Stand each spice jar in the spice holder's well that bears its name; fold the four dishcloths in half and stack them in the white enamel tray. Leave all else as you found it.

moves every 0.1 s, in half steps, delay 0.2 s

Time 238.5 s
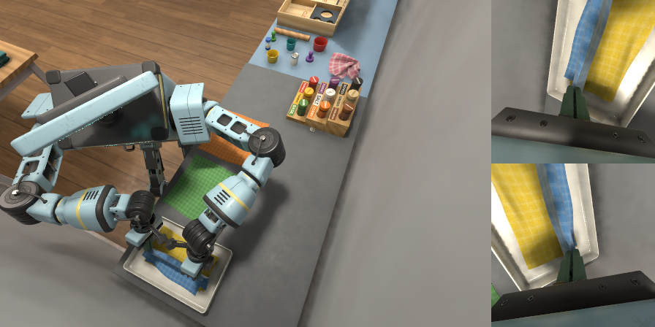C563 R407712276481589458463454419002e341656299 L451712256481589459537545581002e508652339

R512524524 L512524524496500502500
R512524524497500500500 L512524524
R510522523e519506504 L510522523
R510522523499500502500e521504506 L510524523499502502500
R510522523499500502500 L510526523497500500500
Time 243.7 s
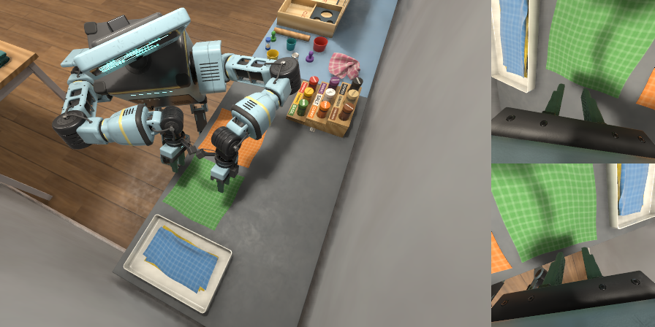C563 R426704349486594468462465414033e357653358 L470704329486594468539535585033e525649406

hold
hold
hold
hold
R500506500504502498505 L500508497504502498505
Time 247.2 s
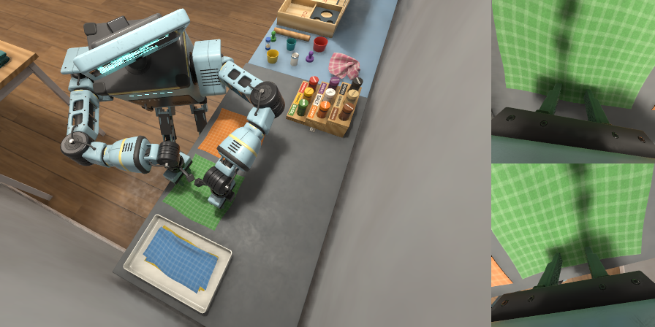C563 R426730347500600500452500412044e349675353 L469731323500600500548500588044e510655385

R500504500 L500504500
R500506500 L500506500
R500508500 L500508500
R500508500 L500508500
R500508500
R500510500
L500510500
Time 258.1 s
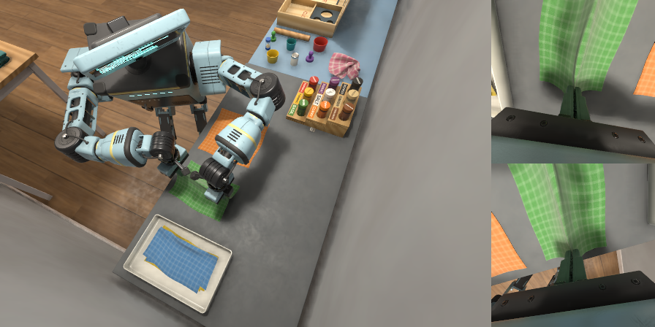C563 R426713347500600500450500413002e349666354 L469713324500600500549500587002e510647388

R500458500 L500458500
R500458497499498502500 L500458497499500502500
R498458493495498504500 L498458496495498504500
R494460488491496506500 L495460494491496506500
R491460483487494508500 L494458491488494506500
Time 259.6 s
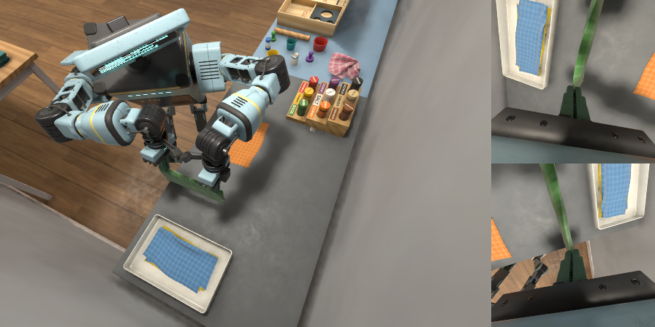C563 R421686338489597476461474412002e350644359 L466686319489597477539525589002e513638396

hold
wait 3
L501502498
hold
L500500500
hold
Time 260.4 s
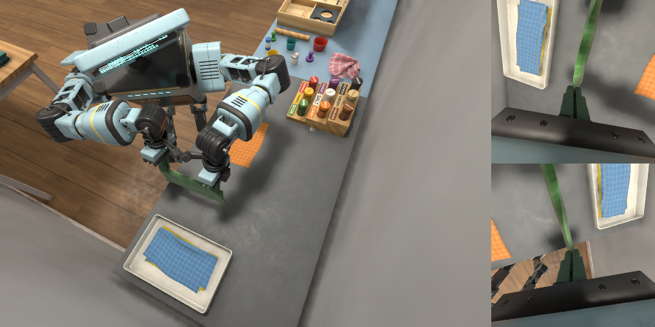C563 R421686338489597476461474412002e350644359 L466686319489597477539526588002e514638396

hold
hold
hold
hold
hold
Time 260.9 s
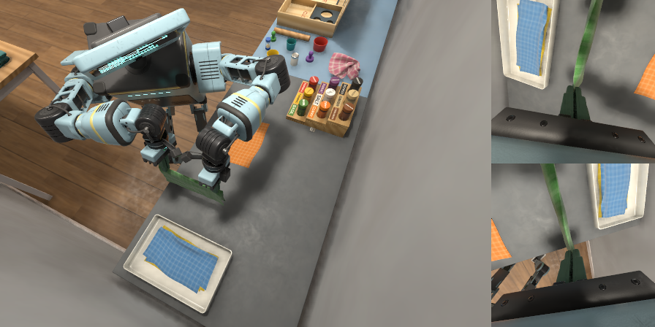C563 R421686338489597476461474412002e350644359 L466686319489597477539526588002e514638397

B502499500
B510497500
B522494500
B535490500
B546486500
B553484500
B558482500
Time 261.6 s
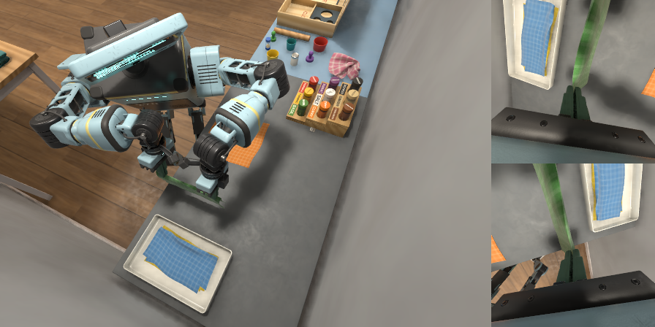C563 R419686328489596476461474412002e348644345 L464686308489597476539526588002e511638383

B560482500
B559482500
B554484500
B547486500
B537489500
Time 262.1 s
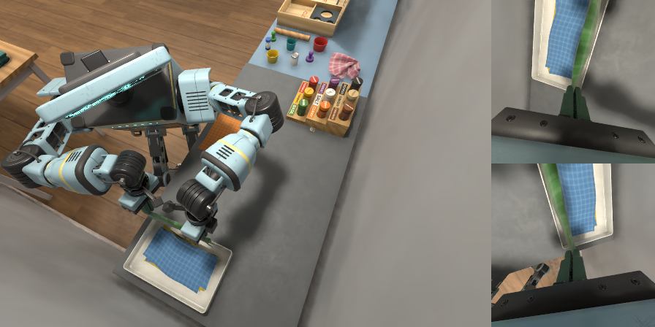C563 R412686295489597476461474412002e341644313 L457686275489597477539526588002e504638350

B526492500
B513496500
hold
hold
hold
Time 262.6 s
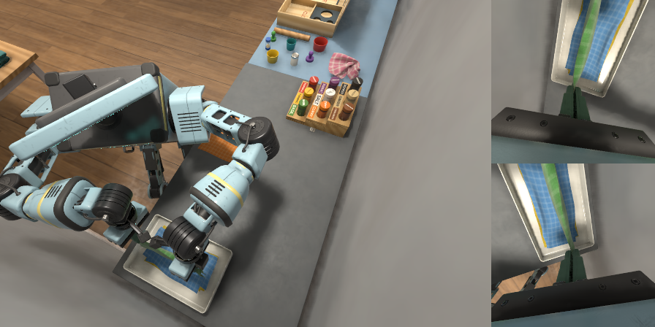C563 R409687279489597477461474412002e339644300 L454687259489597477539525588002e502638338

hold
hold
hold
hold
hold
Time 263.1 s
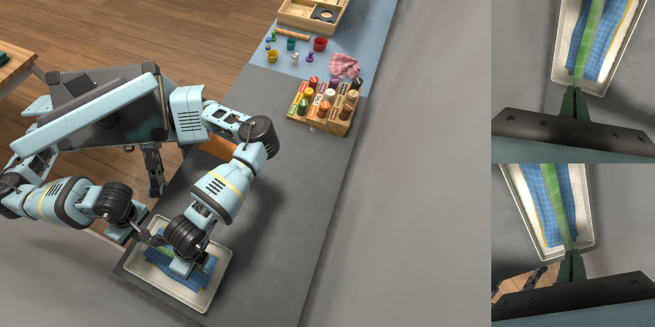C563 R409686280489597476461474412002e339644301 L454686260489597477539526588002e502638338

hold
hold
hold
hold
hold
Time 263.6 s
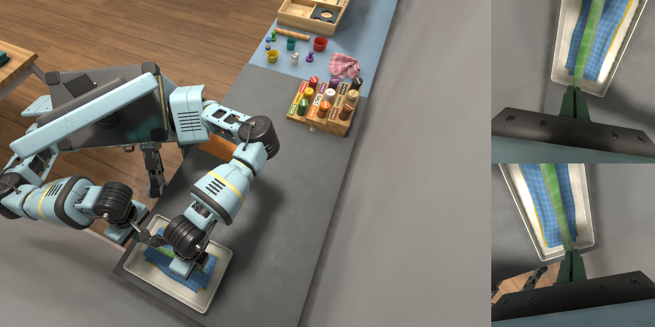C563 R409686280489597476461474412002e339644300 L454686260489597477539526588002e502638338

hold
hold
hold
hold
hold
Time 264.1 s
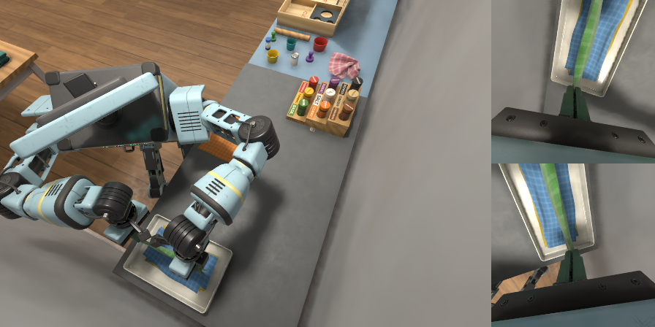C563 R409686280489597476461474412002e339644300 L454686260489597477539526588002e502638338

hold
hold
hold
hold
hold
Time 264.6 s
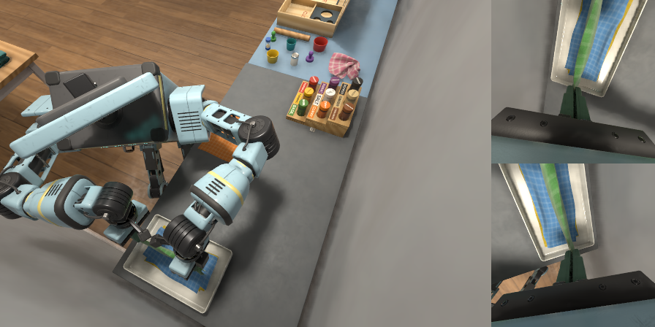C563 R409686280489597476461474412002e339644300 L454686260489597477539526588002e502638338

hold
hold
hold
hold
hold
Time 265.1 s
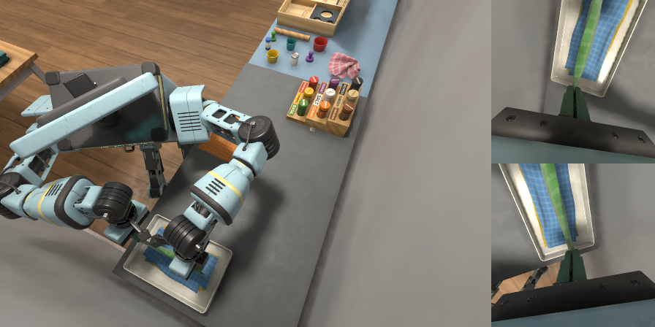C563 R409686280489597476461474412002e339644300 L454686260489597477539526588002e502638338

hold
R496502495 L496502492
R492504487497500500500 L492504484497500500500
R488508476496500502500 L488506476493500502500
R486510472493500502500 L485508471493500502500
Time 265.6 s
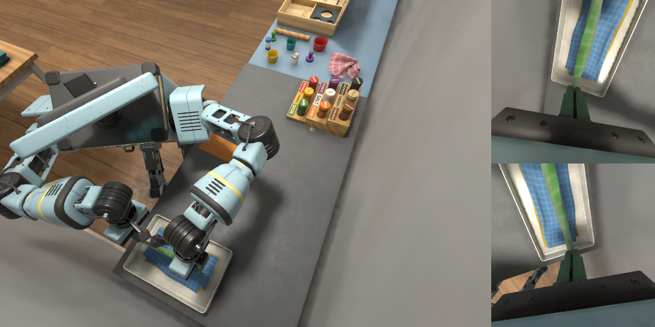C563 R409686280489596476461474412002e339644300 L454686260489597477539526588002e501638338

R485510471493500502500 L483508469493500502500
R485510471493500502500 L483508469493500502500
R486510469493502502500 L484508468492500504500
R486510469493502502500 L484508468492500504500
R485508471495500504500 L484510468493500502500
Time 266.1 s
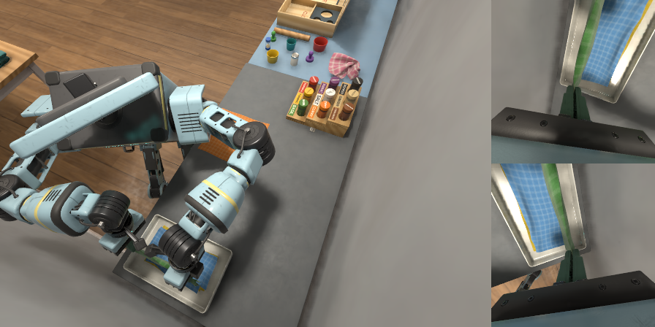C563 R405689272487595471462468413002e336645299 L450689251487595471539532586002e497639333

R485510471495500504500 L483510469493500502500
R487516475493502502500 L487516475493500502500
R492524481493502502500 L491522483495500504500
R496528489493500502500 L496530489495500504500
R500530497e500508497 L500532497493500502500
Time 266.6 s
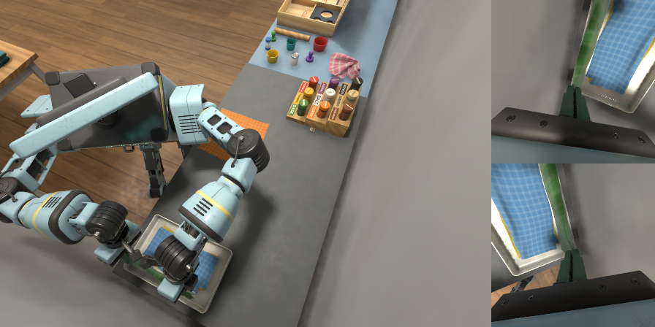C563 R401693264484592465461462416002e334648298 L446692244485592465538538584002e494642329

R504532505496500502500e503504500 L502532507
R508530513e508508499 L506530515497500500500
R510526520497500500500 L510526520498500503500
R512526524497500500500 L510526523
R513522525 L512522524499500502500
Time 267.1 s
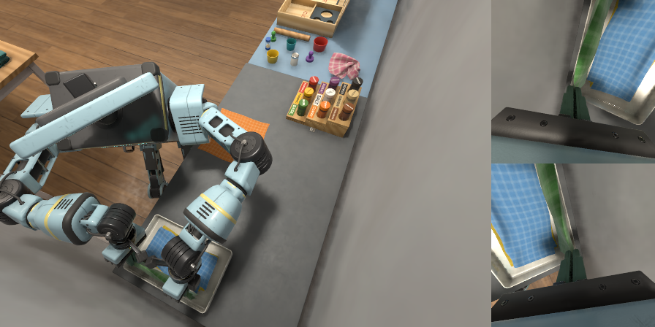C563 R402700264483591462462458417002e335649298 L446700244483591462537542583002e497644330

R512522527499500502500 L512522527497500500500
R511520526498500503500 L512520527
R512522527 L511520528497500500500
R512522527497500500500 L512522527
R511522526496500502500 L512522527498500503500
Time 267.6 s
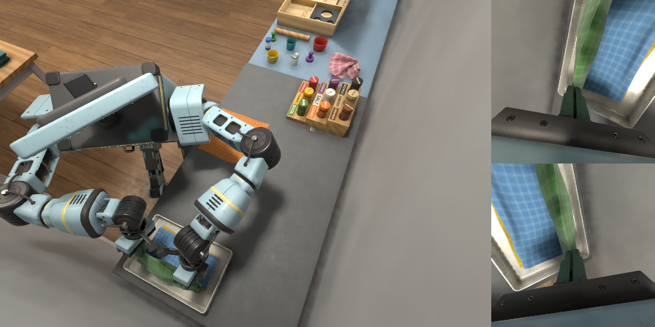C563 R405706271482590460463456418002e338652298 L449706251482590460537544582002e504647335

R511522526 L511522526
R512522527499500502500 L511524526497500500500
R513524525497500500500 L512524524
R512524524 L510524523497500500500
R511524526499500502500 L512526524
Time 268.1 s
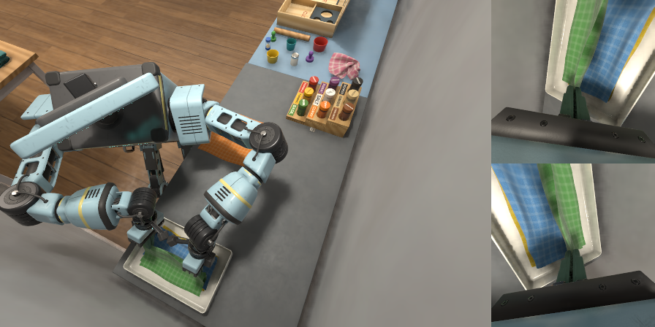C563 R408712278481589458463454419002e342655298 L452712258481589458536546581002e510649341

R511524526499500502500e519504505 L512524524499500502500e521522521
R512526524497500500500 L512524524498500503500e520520523
R512526524497500500500 L512526524e517518521
R510526523 L512526524497500500500
R510522520497500500500 L509522522
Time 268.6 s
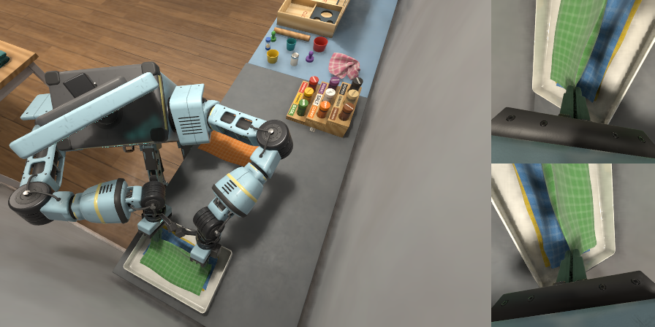C563 R411719285480588456464452420002e347657299 L455719265480587456536549580002e515653346

R508518516 L507520518
R506512512499500502500 L504512511499500502500
L504506505
hold
hold
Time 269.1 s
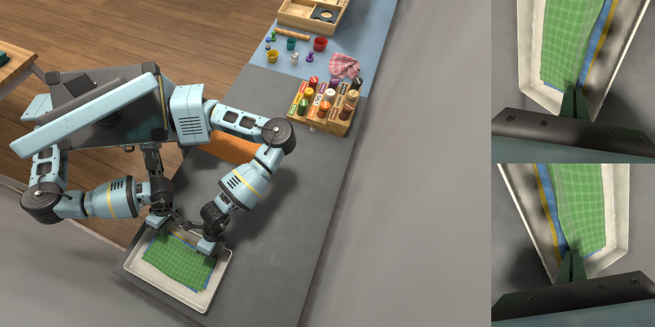C563 R413725290479587455464450421002e351660300 L457724270479587454535550579002e518657351

hold
hold
hold
L500498500
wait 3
R500500500500500500507 L500500500500500500514
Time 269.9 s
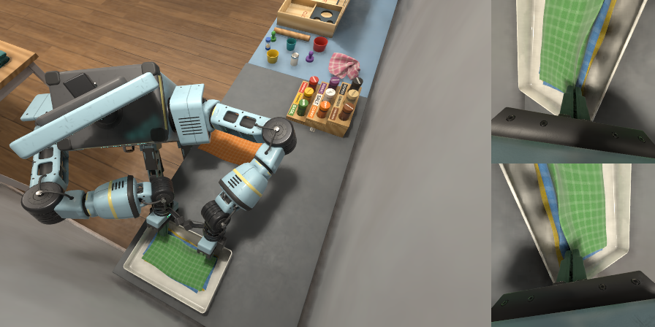C563 R413725290479587455464450421002e351660300 L457724270479586454535550579002e518657351

R500498500500500500512 L500498500500500500512
R499496502 L500496500
R499496502 L500496500
R502494501 L500494503
R502492501 L502492504
R504488505 L504488505
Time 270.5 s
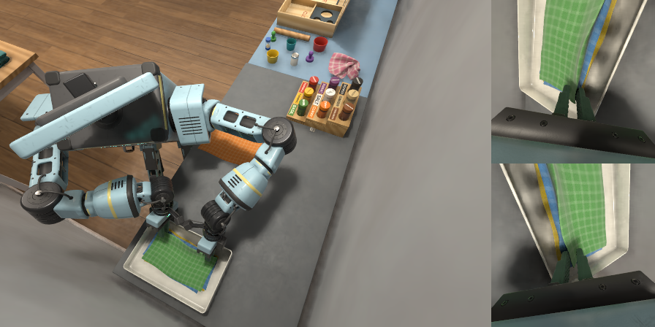C563 R413724290479587455464450421014e351660300 L457724270479586454535550579014e518656351

R504486508e500502500 L502486507
R503482510e501510498 L504482508
R503476510500500500505e501510498 L504476508500500500505
R506466509 L504466511501500498500
R506458509504500498504 L504460511504500498503
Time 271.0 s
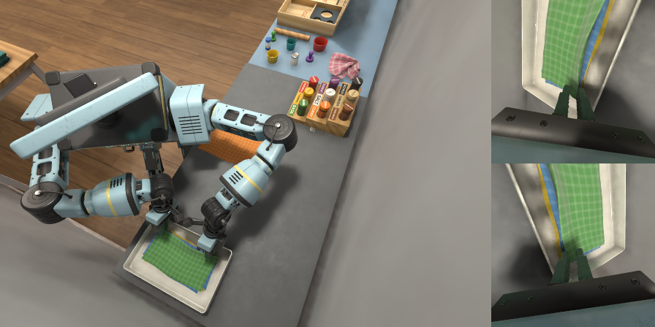C563 R414720292479587455464450421014e351660300 L458720272479586454535550579014e519655355

R502456501508500496500 L502456501508500496500
R496458492512500494507e478466499 L496458492513500492508
R494460485516500492500e474454501 L492458487516500492500
R495462486516500492503e479460501 L492460487516500492503
R496470489514500495500e483478499 L494470491514500495500
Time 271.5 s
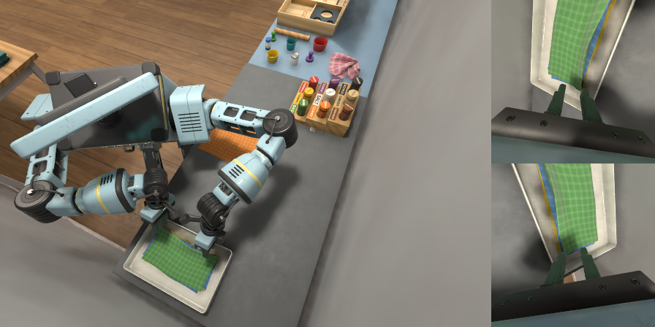C563 R414709292482590461462457418030e347653300 L458709272483590461537543582030e516649352

R498480493508500496500e488490499 L495478494508500496500
R499492494504500498500 L498490496504500498500
hold
R500500500
hold
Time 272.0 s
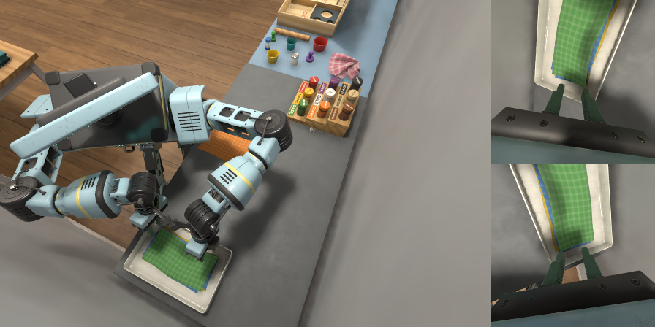C563 R414703290486594469461466415033e344650300 L457702270486594469539534586033e513645348

hold
hold
L502502501
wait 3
B497501501
B491503503
L502500501 B482506506
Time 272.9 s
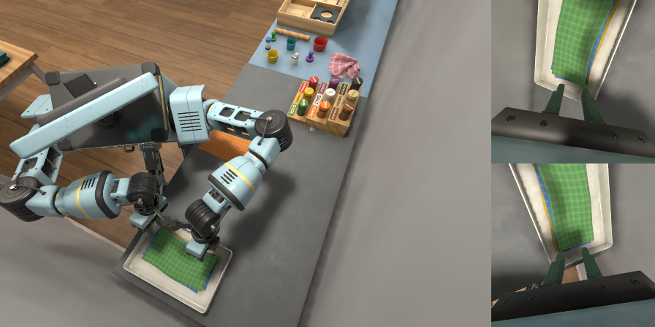C563 R414703290486594469461466415033e345650300 L457703270486594469539534586033e513645349

B472509509
B463513511
B456515514
B449517517
B443519519
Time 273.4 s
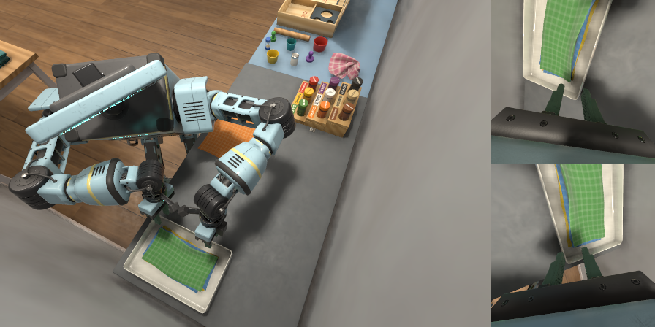C563 R419703302487594469463466414033e350650311 L463703284487594468536534587033e517645363

B440520519
B437521520
B436521521
B436521521
B437520521
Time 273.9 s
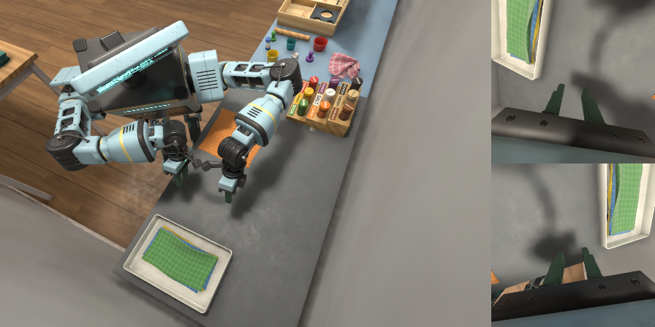C563 R434703342489594467470466411033e366650348 L480703326489594467530535589033e528645414

B440519519
L499500499 B444518518
B451517516
B458515514
B465512511
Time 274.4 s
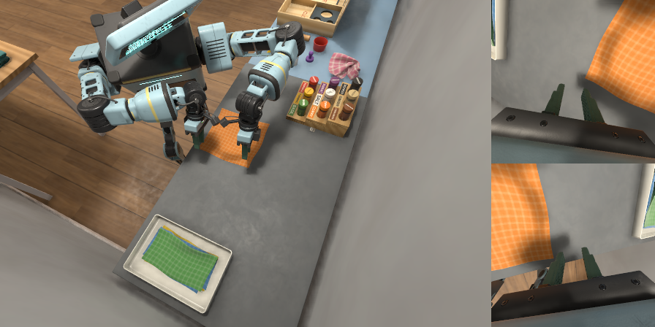C563 R444703376491594467476465409033e375650374 L491703364492594466523535591033e532645450

B474508508
B484505506
B493503503
hold
hold
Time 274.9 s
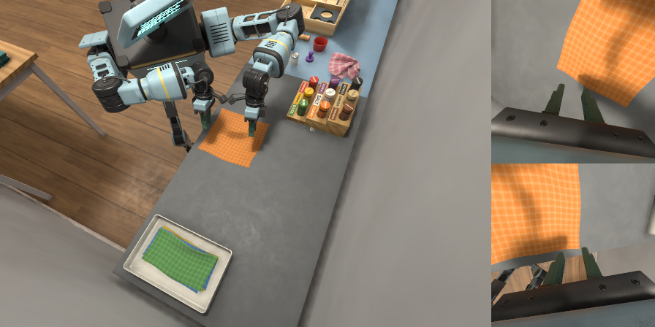C563 R449703397493594466480465408033e380650392 L496702387493594466520535592033e534645474

hold
hold
hold
hold
R500500500
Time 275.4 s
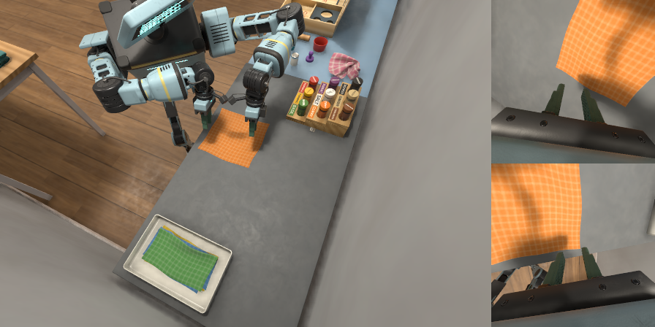C563 R450703396493594466480466408033e380650392 L497703386493594466520534592033e534645474

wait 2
R502506506504502499504 L501506502504502499504
R503512513509504498503 L501512504509506498503
R504518520513508497500 L504520507513508497500
R507524526516510497500 L506524510517510496500
R508526528517510496500 L505526509517512496500
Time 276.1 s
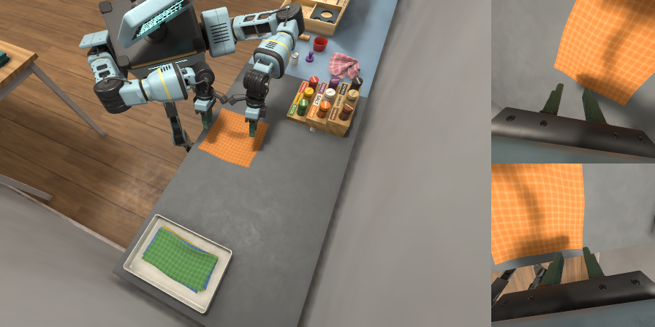C563 R450704398493595470478469408036e380651392 L497704387493595469522531592036e534645473

R509526529519510494503 L503526510517512496503
R508526530518512493500 L503526510519510494500
R506526529516512494500 L505526509518510493500
R505528525516510494500 L505530509516510494500
R505532522516508494503 L504534507513510494503
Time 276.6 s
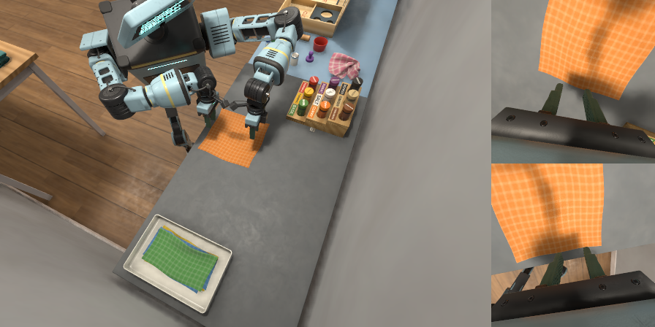C563 R452711406495599486468485407039e381658390 L498711389495599486532515593039e532645467

R507538518512506495500 L502540506512508495500
R506542513509506495500 L501542504509506495500
R502536509507504496500e500518497 L503534503506504498500
R501522504e499510498 L500522500504502499500
R500510503e496506498 L498510501
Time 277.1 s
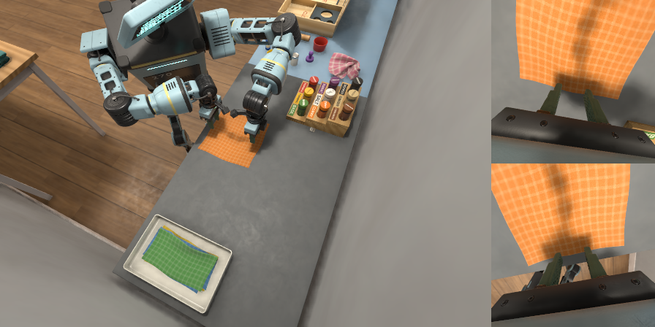C563 R454721411499600498460498408042e380667389 L499721391499600498540502592042e529647461

R498504501500500500505 L498502501500500500505
hold
R502500499500500500497
L500500500500500500497
hold
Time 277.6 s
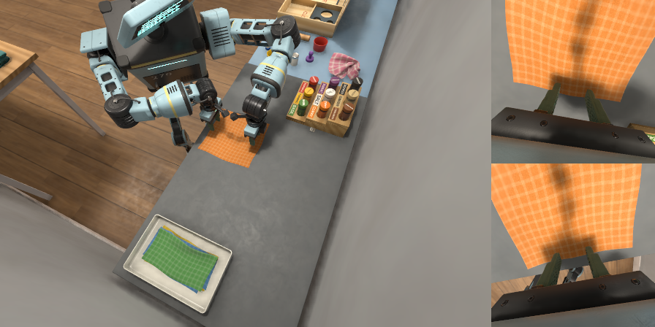C563 R454724412500600500460500408047e380668389 L499724392500600500541500591047e529648460

hold
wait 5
L499498498
hold
hold
hold
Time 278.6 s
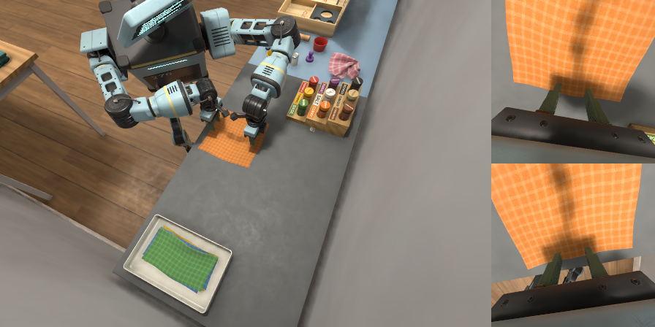C563 R454724412500600500460500408044e380668389 L499723391500600500541500591044e529648460

R499506498500502500500 L500508497
R499514498 L499516496500502500500
R499524498500502500500 L499524496
R500528500500502500500 L499526496500502500500
R500524500 L499524496
R500514500500502500500 L499516498
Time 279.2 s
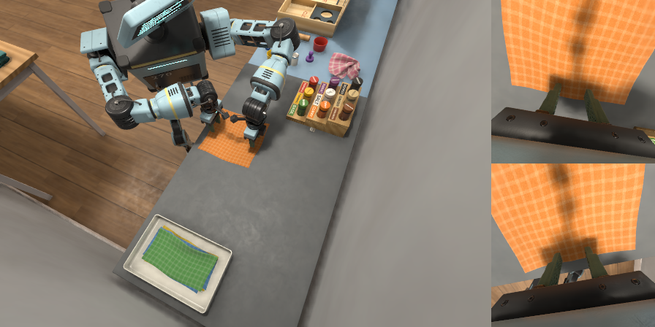C563 R454727411500600500458500409044e380670388 L498727391500600500542500591044e529649458

R500506500 L500508500
hold
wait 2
R500502500 L500502500
R500506500 L500504500
R500508500 L500506500
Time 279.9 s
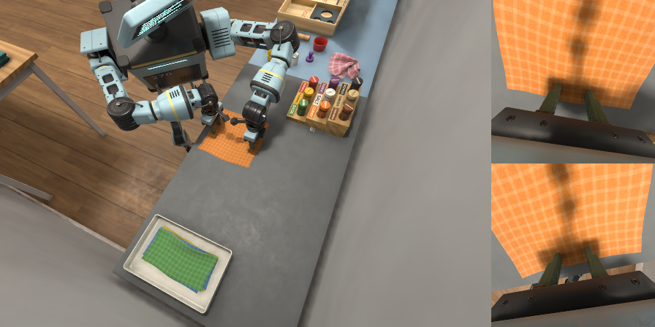C563 R454730411500600500457500409044e380672388 L498730390500600500542500591044e528651457

R500506500 L500508500
R500506500 L500508500
R500508500 L500508500
L500510500
hold
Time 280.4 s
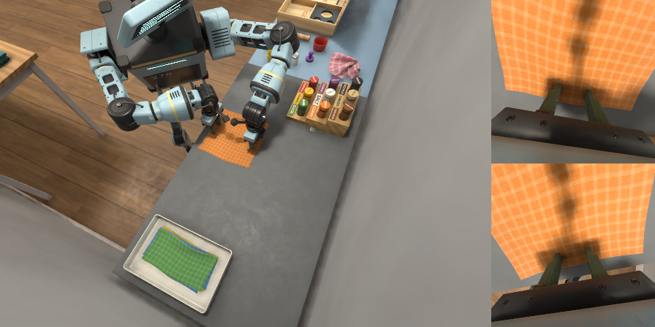C563 R454731411500600500457500409044e380672388 L498731390500600500542500591044e528651457

hold
L500508500
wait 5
R500506500
R500506500500500500490 L500508500500500500490
hold
R500508500 L500506500
hold
R500506500500500500490 L500508500500500500490
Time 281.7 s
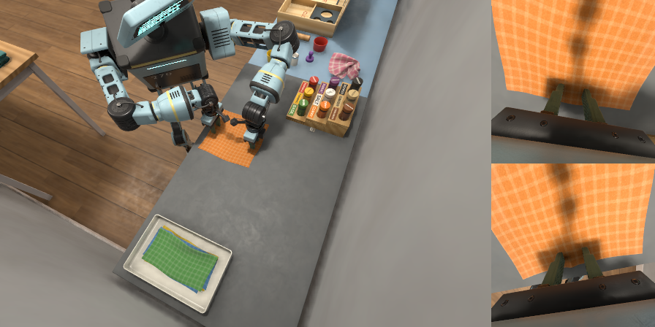C563 R454731411500600500457500409035e380673388 L498731390500600500542500591035e528651457

hold
hold
R499508498
R499508498500500500490 L500508500501500502490
R499508498501500502490 L500508500501500502490
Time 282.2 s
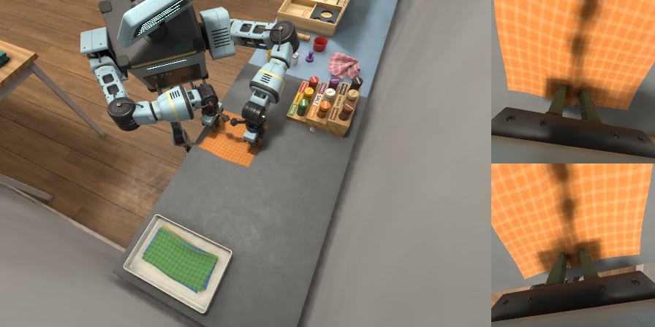C563 R454731412500600500457500409026e380673388 L498731390501600500542500591026e528651457

hold
hold
R500506500500500500492 L501508502500500500492
hold
R500508500
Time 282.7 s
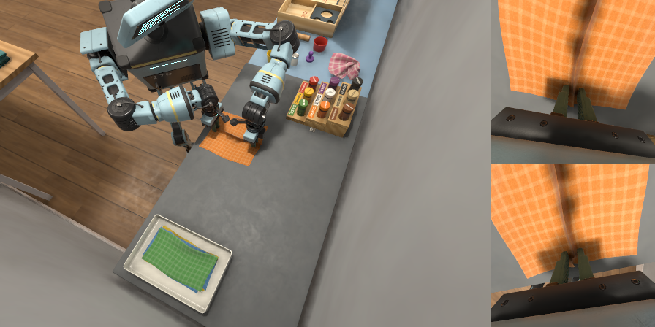C563 R454731411500600500457500410013e380673388 L498731390500600500542500591009e528651457

hold
L500508500500500500495
hold
R500506500
hold
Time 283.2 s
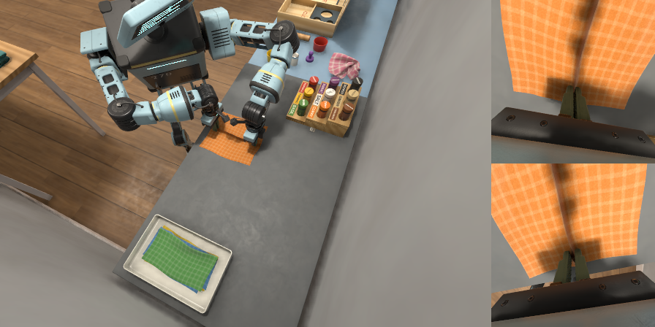C563 R454731412500600500457500410008e380673388 L498731390500600499542501591002e528651457

hold
R500508500
hold
hold
hold
hold
R500506500
hold
hold
R500508500
hold
hold
hold
hold
R500506500
hold
hold
R500508500
hold
hold
hold
hold
R500506500
hold
hold
R500508500
hold
hold
hold
hold
R500506500
hold
hold
R500508500
hold
hold
hold
hold
R500506500
hold
hold
R500508500
hold
hold
hold
hold
hold
hold
R500506500
hold
L501506502
R500504500
hold
R500502500500500500495
L501504502
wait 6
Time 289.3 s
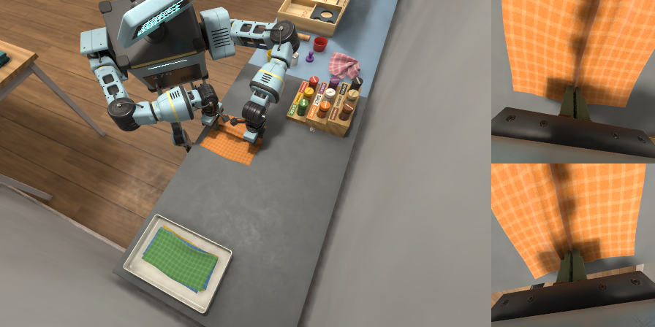C563 R454731412500600500457500410002e380673388 L498731390500600499542501591002e528651457

R500492500 L501494502503500500500
R500482500500500500490 L501484502
R500470500 L500470497
R499462498 L499462498
R500456497 L500456500500502500500
R500456500 L500456500
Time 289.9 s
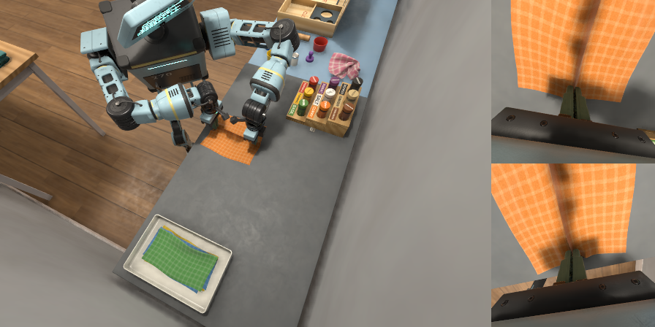C563 R454725411500600500457500410002e380670388 L498726390500600500542500591002e528649458

R501456502 L500458500
R500456500 L499458498
R500456500 L500456500
R500458500 L500458500
R500456500e500470503 L500458500
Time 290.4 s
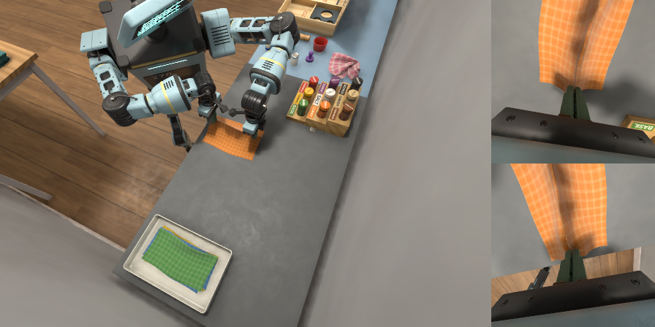C563 R454714411500600500457500410002e380665389 L498715390500600500543500590002e528645460

R500458500 L502456499
R499460496498498501500 L500458497
R498460491 L499458493498498501500
R496464483496496501500 L498466489497494503500
R495468473493494504500 L500468484493492504500
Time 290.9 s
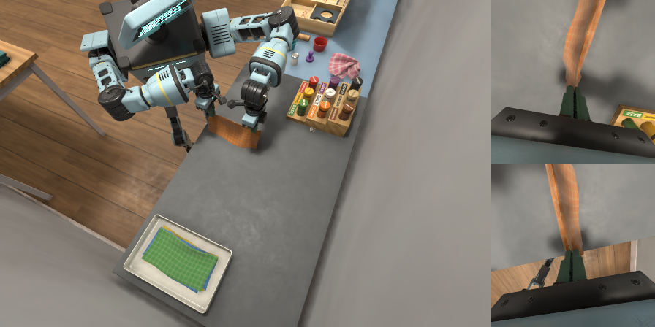C563 R453702410499600499458499409002e380657390 L498702389499600500543500590002e526640461

R491472465491490505500 L499474480490492503500
R490474461488488505500 L498476476488490505500
R489476457487488503500e490474501 L496476474488488505500
R489478454488488505500e488462505 L496476474488488505500
R489478454487490506500e488458508 L496476474487488503500
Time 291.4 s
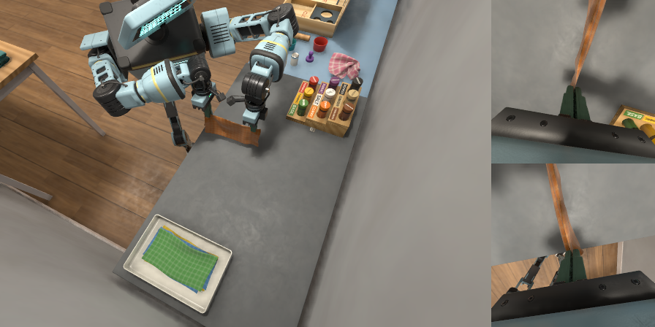C563 R451694401497599490467490406002e378652390 L498695384496599491534510593002e526638462

R491478455485490505500e490468506 L496478474487488503500
R491474455487488503500 L496474471487488503500
R491478455487488503500 L496478474487490503500
R494482466489492502500 L496482480490492503500
R497488479493494501500 L498488489493494501500
